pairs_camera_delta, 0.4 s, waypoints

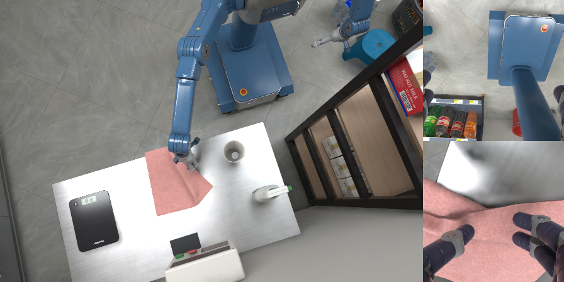R -106 84 1335, 1 33 94, 74 63 -23, 40, tips 0 -29 145, 12 28 147, -12 28 146. L 534 -452 1467, -7 -5 100, -96 29 -5, 126, tips 0 75 145, 12 -74 147, -12 -74 147. Camera 1396, 0 -18 -98

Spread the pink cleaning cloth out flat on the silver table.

R: position x=+37 y=+41 z=-4 rotation rx=-3.6 ry=+19.1 rz=+35.3 grip=-1 thumb thumb_x=+0 thumb_y=-1 thumb_z=+0 index index_x=+0 index_y=+1 index_z=+0 middle middle_x=+0 middle_y=+0 middle_z=+0 | L: position x=+0 y=+0 z=+0 rotation rx=+0.0 ry=-0.1 rz=+0.0
